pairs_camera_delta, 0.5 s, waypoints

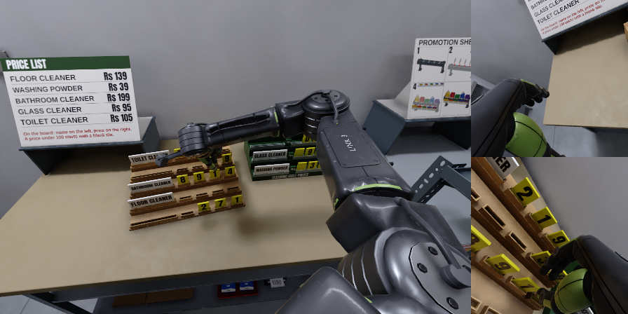R -77 25 658, 31 63 71, -25 -66 71, 17, tips 15 30 124, 24 63 126, 6 63 126, -10 40 66, -22 39 60. L -474 113 226, 0 77 64, 59 52 -62, 96, tips 15 12 123, 21 -106 124, 4 -106 125, -13 -107 122, -28 -104 102. Base. Head -36 40. Camera 567, 0 -76 -64

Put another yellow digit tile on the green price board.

R: position x=+1 y=+22 z=+19 rotation rx=+0.4 ry=+0.0 rz=-0.1 grip=+1 thumb thumb_x=+0 thumb_y=+0 thumb_z=+0 index index_x=+0 index_y=+0 index_z=+0 middle middle_x=+0 middle_y=+0 middle_z=+0 ring ring_x=+0 ring_y=+0 ring_z=+0 little little_x=+0 little_y=+0 little_z=+0 | L: position x=+0 y=+0 z=+0 | base forward=+0 left=+0 turn_left=+0.0
